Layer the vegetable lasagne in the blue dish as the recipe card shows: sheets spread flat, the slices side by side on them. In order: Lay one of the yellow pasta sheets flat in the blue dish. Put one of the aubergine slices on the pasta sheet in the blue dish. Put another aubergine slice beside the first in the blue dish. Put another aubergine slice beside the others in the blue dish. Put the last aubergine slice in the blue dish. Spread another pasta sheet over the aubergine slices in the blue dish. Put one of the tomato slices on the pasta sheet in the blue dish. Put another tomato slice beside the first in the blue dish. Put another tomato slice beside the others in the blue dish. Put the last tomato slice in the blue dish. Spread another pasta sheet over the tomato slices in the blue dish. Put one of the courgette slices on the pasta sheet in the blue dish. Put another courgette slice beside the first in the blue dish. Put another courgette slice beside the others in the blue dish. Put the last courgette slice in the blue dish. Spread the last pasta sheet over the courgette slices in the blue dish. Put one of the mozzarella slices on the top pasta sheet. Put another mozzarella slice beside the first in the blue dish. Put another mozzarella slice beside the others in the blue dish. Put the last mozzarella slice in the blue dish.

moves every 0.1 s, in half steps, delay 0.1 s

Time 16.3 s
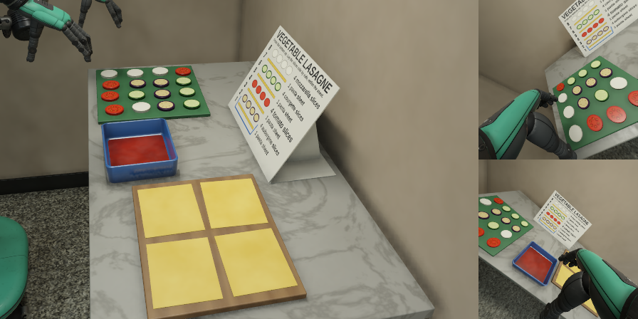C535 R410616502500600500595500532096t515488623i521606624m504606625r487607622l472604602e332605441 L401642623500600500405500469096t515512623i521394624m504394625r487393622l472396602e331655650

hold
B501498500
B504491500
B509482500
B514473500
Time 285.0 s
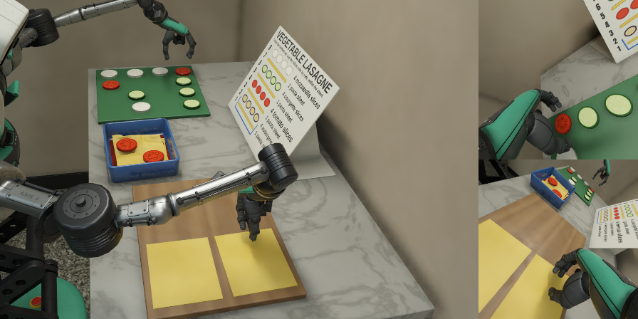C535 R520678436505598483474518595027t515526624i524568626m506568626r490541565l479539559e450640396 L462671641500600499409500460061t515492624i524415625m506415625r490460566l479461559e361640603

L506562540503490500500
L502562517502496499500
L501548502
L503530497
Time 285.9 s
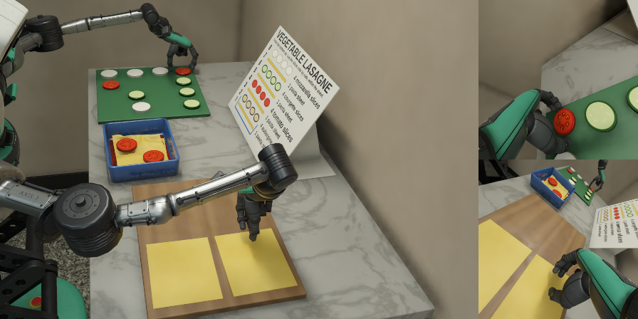C535 R520678436505598483474518595027t515526624i524568626m506568626r490541565l479539559e450640396 L463685648500600500411500454061t515492624i524415625m506415625r490460566l479461559e365644602

hold
L500502500
L501506502
L503510503
L501508502
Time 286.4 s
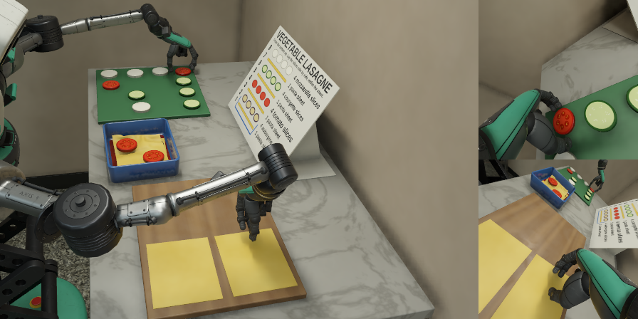C535 R520678436505598483474518595027t515526624i524568626m506568626r490541565l479539559e450640396 L463686648500600500411500454061t515492624i524415625m506415625r490460566l479461559e365644602

L500506500
L500506500
L500506500
L500504500
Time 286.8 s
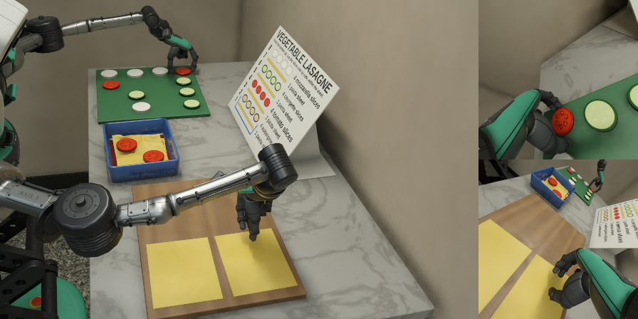C535 R520678436505598483474518595027t515526624i524568626m506568626r490541565l479539559e450640396 L464688649500600500411500454061t515492624i524415625m506415625r490460566l479461559e365645602

L500500500
Lt500499500
Lm500499500
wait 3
Lt500497500i500503500m500502500
L498500501t500495500i500505500m500505500
Lt500495500i500505500
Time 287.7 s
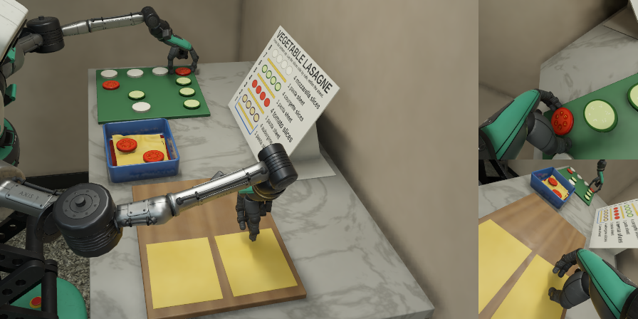C535 R520678436505598483474518595027t515526624i524568626m506568626r490541565l479539559e450640396 L464688649500600500411500454061t515492624i524416625m506415625r490460566l479461559e366645602

Lt500495500i500505500m500505500
Lt500496500i500505500m500505500
Lt500496500i500505500m500505500
Lt500501500i499500500m500505500
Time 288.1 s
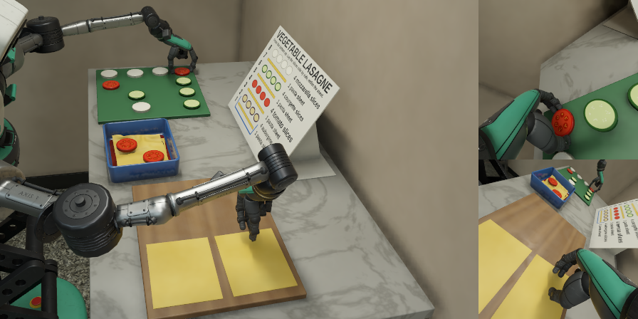C535 R520678436505598483474518595027t515526624i524568626m506568626r490541565l479539559e450640396 L463688649500600500411500454051t515488624i524422625m506421625r490460566l479461559e365645602

Lt500497500i499501500m500501500
L500496500t500494500i499502500r500500498l500500498
L500486500r500500497
L501468502t500494500i500503500m500502500r500500497l500500497
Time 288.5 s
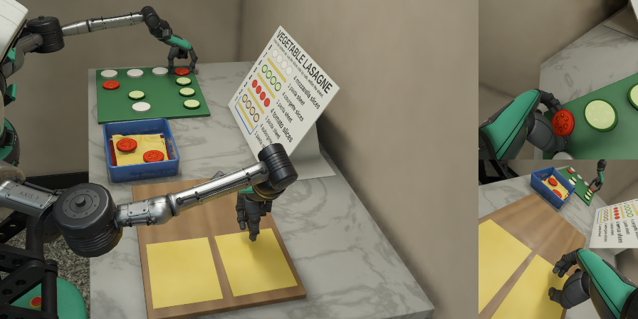C535 R520678436505598483474518595027t515526624i524568626m506568626r490541565l479539559e450640396 L463688649500600500411500454049t515487625i523423626m506423625r490460565l479460558e366645602

L503448500i500504499m500503499r500500497
L502432496t501495499l500500498
L499418487501502502500r500499498l500499498
L496424471501508502500
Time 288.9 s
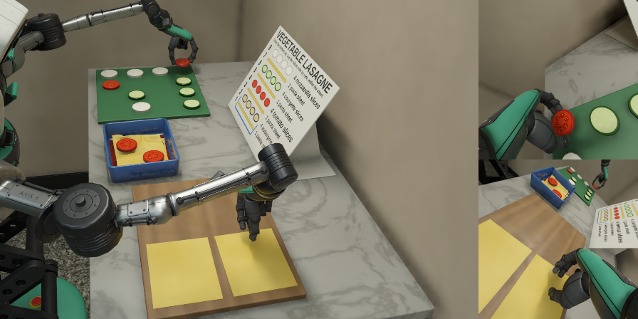C535 R520678436505598483474518595027t515526624i524568626m506568626r490541565l479539559e450640396 L464677649500600500411500454047t515486624i524424625m506424625r490460562l479460556e367643602

L495448443500516500500
L493474422500522500500t500495500i500503500m500502500r500499499
L490490410498526501500
L491496407498528501500
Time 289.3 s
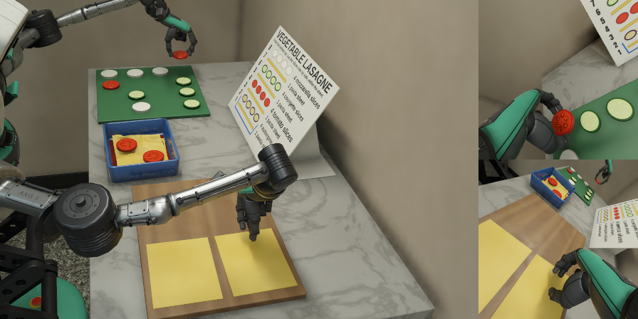C535 R520678436505598483474518595027t515526624i524568626m506568626r490541565l479539559e450640396 L463668637500600501407501464046t515486624i524424625m506424625r490459560l479459554e363640603

L492498406497528500500e469496504
L492500403499528498500
L491498399499528498500
L491502399498526501500
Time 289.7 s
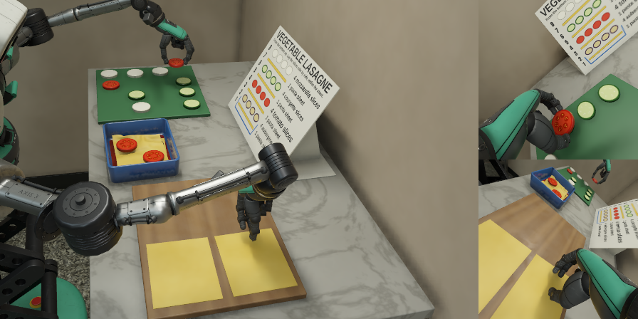C535 R520678436505598483474518595027t515526624i524568626m506568626r490541565l479539559e450639396 L461667618501600501402501483045t515485624i524424625m506424625r490459560l479459554e357640604

L492498403498526501500t501495500i499503500m500503500
L492500406498526501500
L490498403498528501500
L490498403498528501500
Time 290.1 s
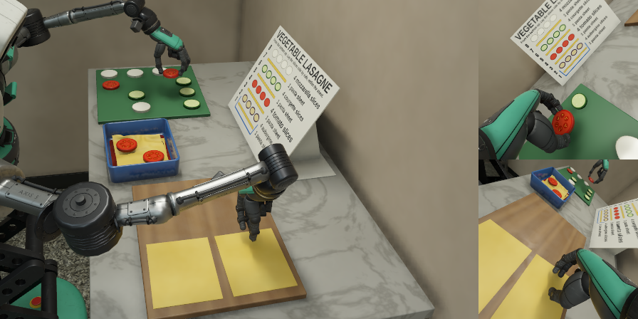C535 R520678436505598483474518595027t515526624i524568626m506568626r490541565l479539559e450639396 L459667596500600501400500503045t515485625i523425625m506425625r490459560l479459554e354641604

L492500403498528501500
L494504405497526500500
L494504405499526498500e511496501
L492502406500526500500
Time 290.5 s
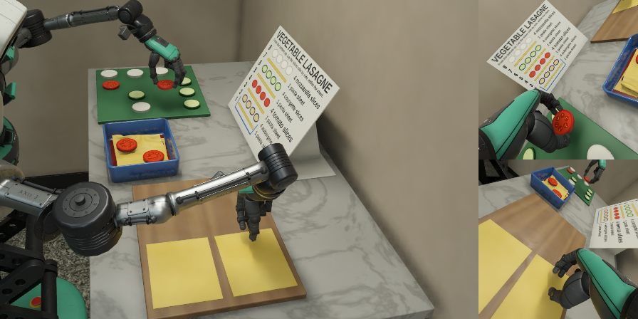C535 R520678436505598483474518595027t515526624i524568626m506568626r490541565l479539559e450639396 L458667579501600500402500519044t515485625i523425625m506425625r490459560l479459554e355641604

L491500407500528500500
L491494407498528501500
L489496409498526501500t499495499
L491498407500526500500
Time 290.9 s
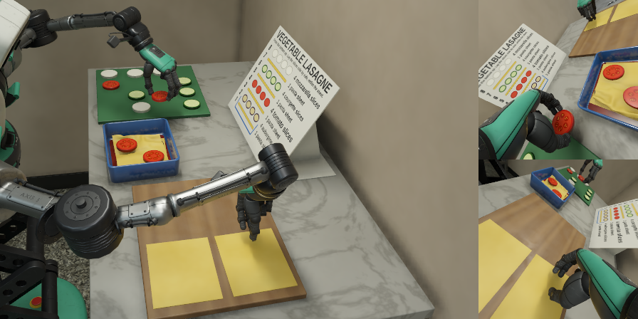C535 R520678436505598483474518595027t515526624i524568626m506568626r490541565l479539559e451641396 L456667560500600501407500538044t515485625i523425625m506425625r490459560l479459554e359641603

L492500406499526498500
L492500406497528500500
L492502406498528501500
L493516416500524500500
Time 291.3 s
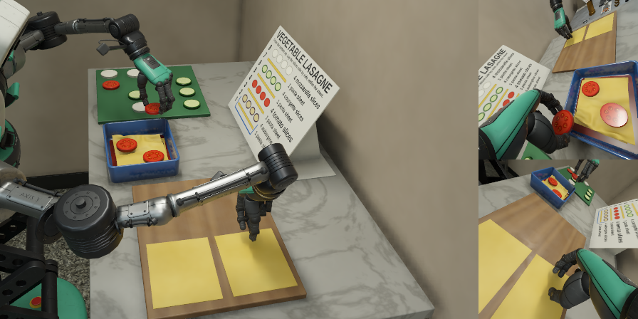C535 R520678436505598483474518595027t515526624i524568626m506568626r490541565l479539559e450641396 L455667541501600500416501554044t514484624i523425625m506425625r490459560l479459554e367641602

L493540432500518500500e528508489
L493560456500512500500
L494564478
L495562494
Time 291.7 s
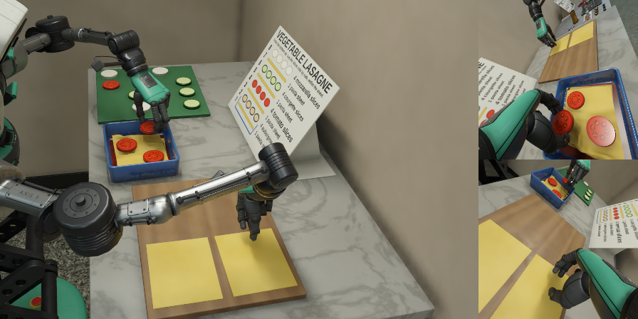C535 R520678436505598483474518595027t515526624i524568626m506568626r490541565l479539559e450639396 L454676529500600501423500564044t514484624i523425625m506425625r490459560l479459554e374643600

L500544500499500498500
L501528502t501496500i500503500m500502499
hold
hold
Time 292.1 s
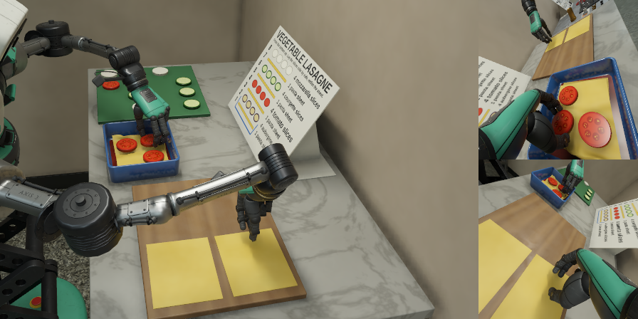C535 R520678436505598483474518595027t515526624i524568626m506568626r490541565l479539559e450640396 L454684528501600500423500564044t514484624i523425626m506425625r490459560l479459554e372647600

L500498500
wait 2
L500502500
L500504500
L500506500
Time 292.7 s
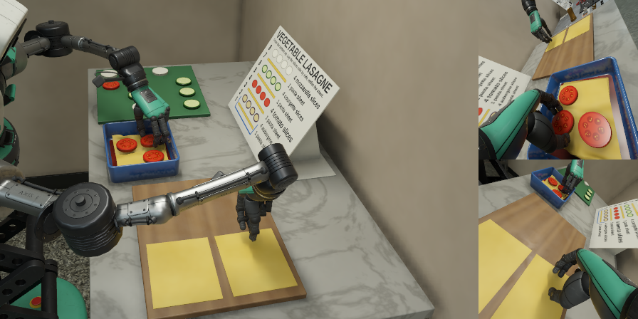C535 R520678436505598483474518595027t515526624i524568626m506568626r490541565l479539559e450640396 L454684528501600500423501564044t515484624i523426626m506426625r490459560l479459554e372647600

L500506500
L500506500t501494499i500504499m500503499
L500506500
L500506500
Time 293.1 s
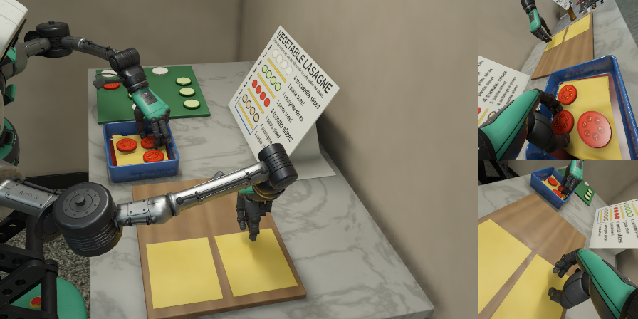C535 R520678436505598483474518595027t515526624i524568626m506568626r490541565l479539559e450640396 L454686528501600500423501564043t515484624i524426626m506426625r490459560l479459554e372647600

L500506500
L500506500
L500498500
hold
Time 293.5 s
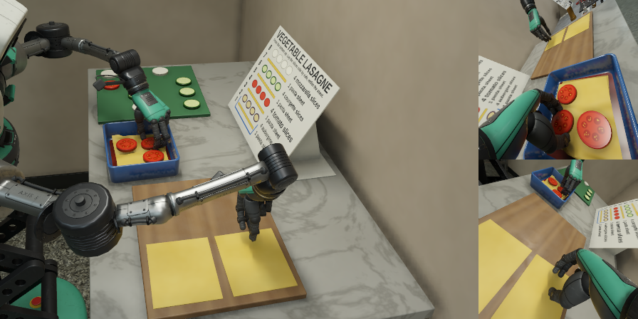C535 R520678436505598483474518595027t515526624i524568626m506568626r490541565l479539559e450640396 L454687528501600500423501564043t515484624i524426625m507426625r490459560l479459554e372648600

L498498501
hold
hold
hold
hold
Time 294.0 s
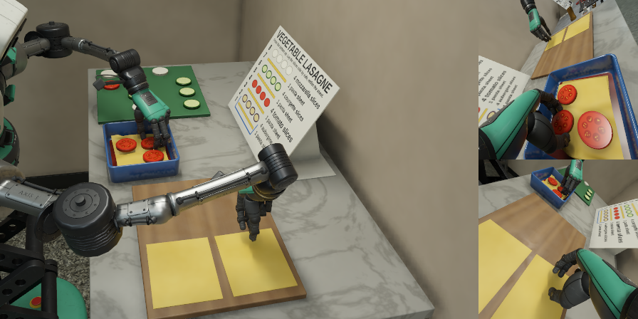C535 R520678436505598483474518595027t515526624i524568626m506568626r490541565l479539559e450640396 L454686528501600500423501564042t515484624i524426625m507426625r490459560l479459554e372648600

hold
Lm500502500
L497498500t500497500i500501500m500500501r500500501l500500501
L496498501t500501500i500496500m500495500r500500502l500501502
L497496503t500505500i500492500m500492500l500502503
L498494501t500506500i500492500m500492500r500500502l500501504
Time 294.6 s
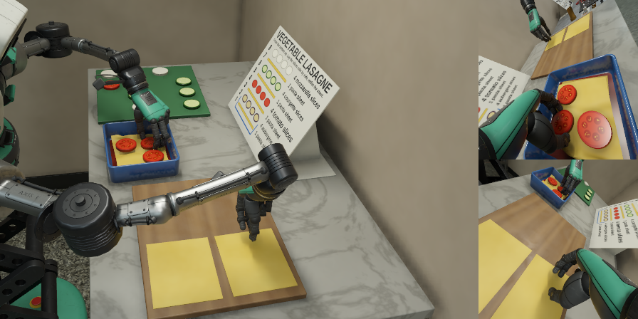C535 R520678436505598483474518595027t515526624i524568626m506568626r490541565l479539559e450640396 L453686528501600500423501564044t515484624i524424625m507424625r490459561l478460555e372648600

L500492500r500500502l501501503
hold
Lr499500502l500500501
hold
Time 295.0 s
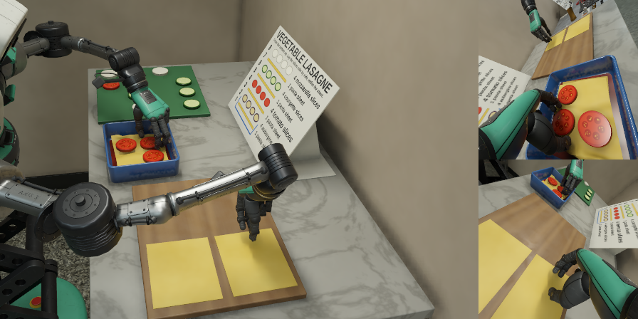C535 R520678436505598483474518595027t515526624i524568626m506568626r490541565l479539559e450640396 L453685529501600500423501564057t515489624i524417625m507417625r490459564l479461559e372647600

hold
Lr500501501
L500494500t500502500i500497500m500497500
L500482500
L500466500m500498500
L499450498
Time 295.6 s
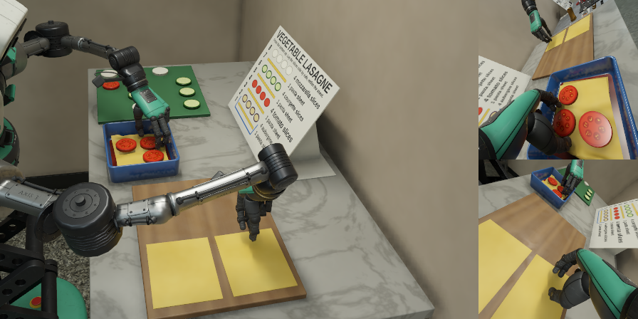C535 R520678436505598483474518595027t515526624i524568626m506568626r490541565l479539559e450640396 L453684529501600500423501564061t515491624i524414625m507414625r490460566l478461560e372647600

L495438510
L487430527
L475442551500498500500
L464468566498496501500
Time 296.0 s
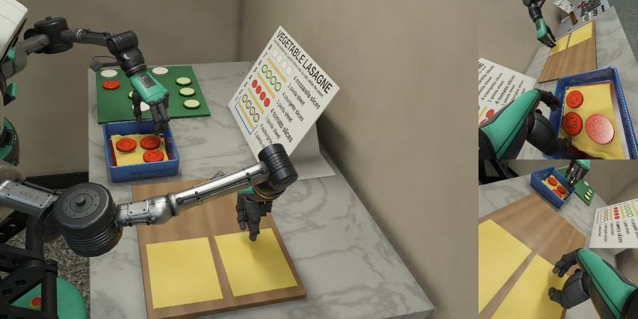C535 R520678436505598483474518595027t515526624i524568626m506568626r490541565l479539559e450640396 L452673531501600500423501564062t515492624i524414625m507414625r490460566l478461560e371644600

L458490577
L458498579501496502500
L458498579501496502500
L458498582501496502500
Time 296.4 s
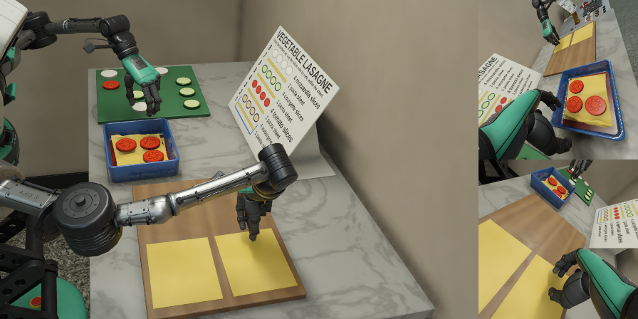C535 R520678436505598483474518595027t515526624i524568626m506568626r490541565l479539559e450640396 L445668545501600500422501562062t515492624i524414625m507414625r490460566l478461560e357642604

L456500584500496500500
L455500585500496500500
L453502583498496501500
L458500582500496503500
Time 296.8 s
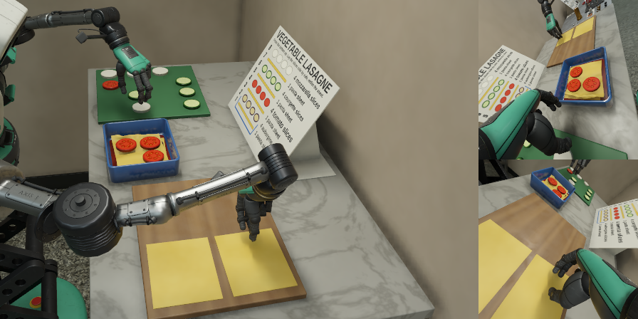C535 R520678436505598483474518595027t515526624i524568626m506568626r490541565l479539559e450640396 L436668562501600500420501560062t515492624i524414625m507414625r490460566l478461560e340640603

L458500579501496502500
L458502579501496502500
L456502581500496500500e449494484
L455502582500494500500e454498484
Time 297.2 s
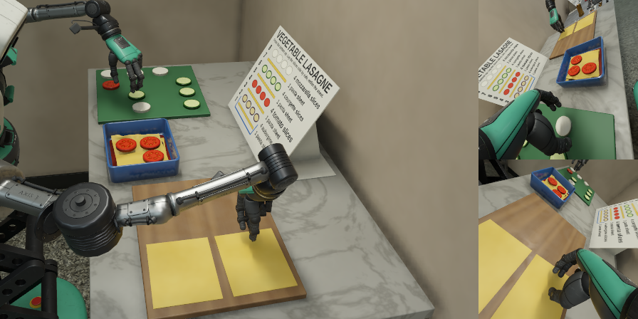C535 R520678436505598483474518595027t515526624i524568626m506568626r490541565l479539559e450640396 L427669578501600500418501557062t515492624i524414625m507414625r490460566l478461560e327637601

L453500583
L453500583501496502500
L453506583500496503500
L456506584501496502500
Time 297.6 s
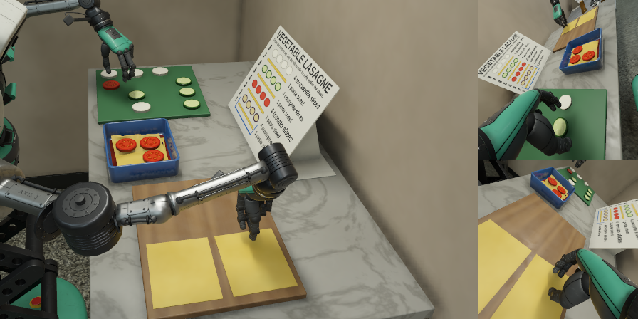C535 R520678436505598483474518595027t515526624i524568626m506568626r490541565l479539559e450640396 L418669595501600500416501555062t515492624i524414625m507414625r490460566l478461560e318636597

L459516578500496500500
L461538568500496500500
L470554550
L485560526501498502500
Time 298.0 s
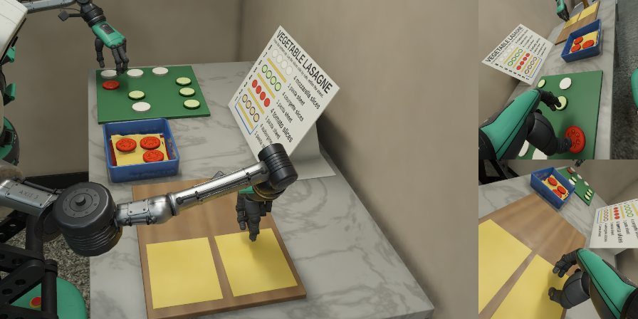C535 R520678436505598483474518595027t515526624i524568626m506568626r490541565l479539559e450640396 L410673611501600499415501552062t515492624i524414625m507414625r490460566l478461560e314636595

L499552508
L501542502
L500526500
hold
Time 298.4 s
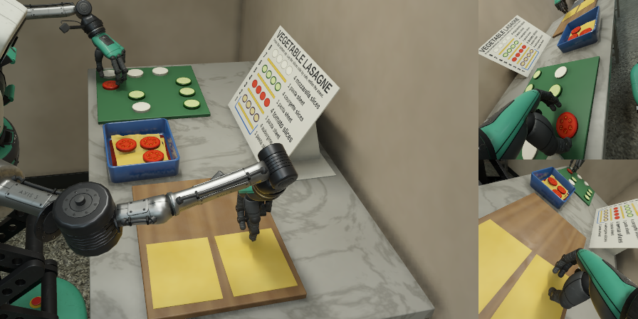C535 R520678436505598483474518595027t515526624i524568626m506568626r490541565l479539559e450640396 L408684614500600500414500552062t515492624i524414625m507414625r490460566l478461560e314635595

hold
hold
hold
L500502500
L502506499
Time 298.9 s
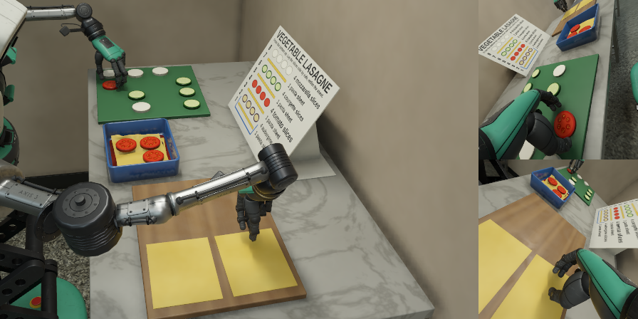C535 R520678436505598483474518595027t515526624i524568626m506568626r490541565l479539559e450640396 L408685614500600500414500552062t515492624i524414625m507414625r490460566l478461560e314635595

L502510499
L502510499
L500508500
L498506501
